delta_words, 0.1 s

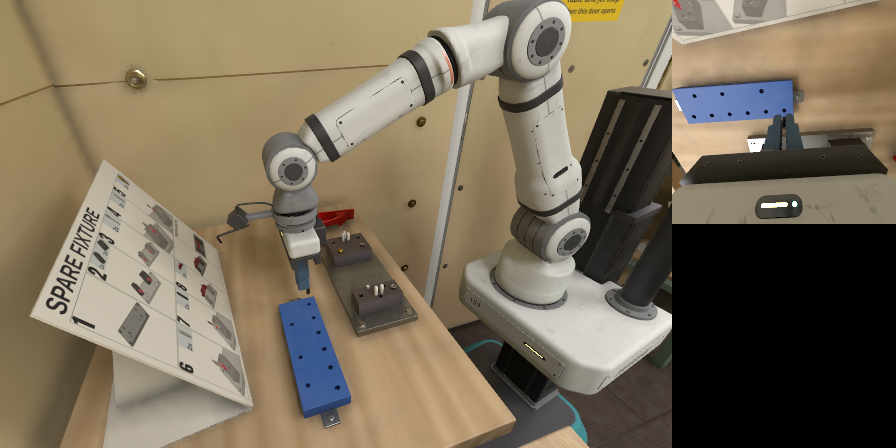R -69 391 440, 1 100 1, -32 -1 95, 5. Camera 473, -1 53 85, 100 2 0

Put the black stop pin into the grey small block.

R right 21 up 31 near 2 ccw 14 close 5
